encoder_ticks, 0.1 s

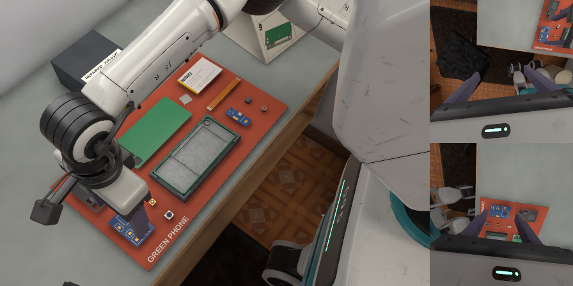R joints 115 -1 -107 76 -61 81 -4, 448 58 77, 0 0 -100, 96 -28 0, 79. L joints -15 130 43 108 134 -96 41, 352 284 235, 0 0 -100, 0 -100 0, 128. Torso joints 305. Camera 229 229 709, 17 -48 -86, -93 -37 2
3358,2036,828,2910,1356,2966,2008,79,1873,3528,2542,3278,3569,956,2520,128,305

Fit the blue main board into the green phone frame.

3348,2040,821,2924,1347,2952,2015,79,1873,3528,2542,3278,3569,956,2520,128,305
